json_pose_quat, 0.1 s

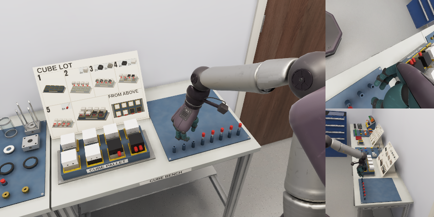R 519 86 905, 27 -28 -92, -36 86 -37, 22, tips 15 28 124, 24 65 125, 7 66 125, -10 41 66, -21 39 60. Base. Camera -90 369 1602, 72 -22 -65, -31 -95 -2
{"arm": {"position": [0.519, 0.086, 0.905], "rotation": [0.107, -0.205, 0.958, -0.168], "gripper": 0.022, "thumb": [0.015, 0.028, 0.124], "index": [0.024, 0.065, 0.125], "middle": [0.007, 0.066, 0.125], "ring": [-0.010, 0.041, 0.066], "little": [-0.021, 0.039, 0.060]}, "base": [0.000, 0.000, 0.000]}

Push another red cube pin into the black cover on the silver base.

{"arm": {"position": [0.527, 0.043, 0.908], "rotation": [0.036, -0.182, 0.981, -0.059], "gripper": 0.024, "index": [0.024, 0.066, 0.125], "ring": [-0.010, 0.041, 0.065]}}
